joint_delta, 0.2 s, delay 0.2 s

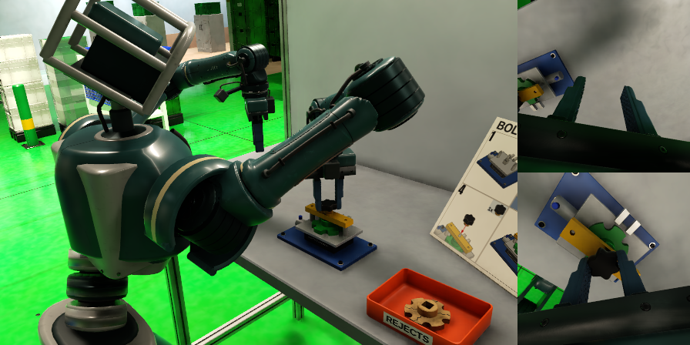R joints -48 147 53 112 -61 70 8, 407 -143 106, 0 0 -100, 81 -58 0, 34. L joints 111 29 -83 102 -69 102 -137, 398 79 203, 0 0 -100, 56 83 0, 47. Torso joints 305. Base. Camera -275 -760 555, 58 73 -37, 76 -64 -6

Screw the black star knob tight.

R500501499499501499916467 B500500500
